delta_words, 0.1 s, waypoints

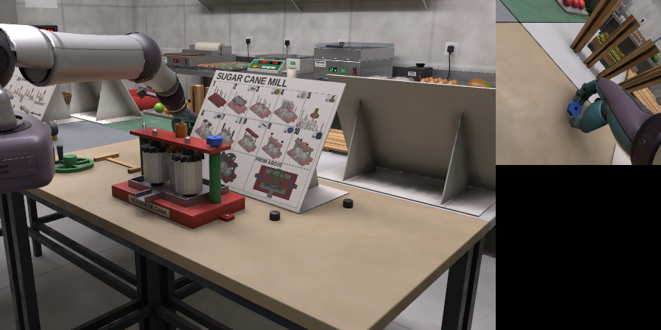R -195 367 1488, 0 100 0, 42 0 91, 31, tips 15 23 125, 24 70 125, 6 69 126, -10 40 66, -21 39 60. Base. Camera 391, 0 28 96, 100 -1 0

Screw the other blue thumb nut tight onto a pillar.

R down 2 close 18t500505499i499497500m500495499r500500500l500500499 B500500500
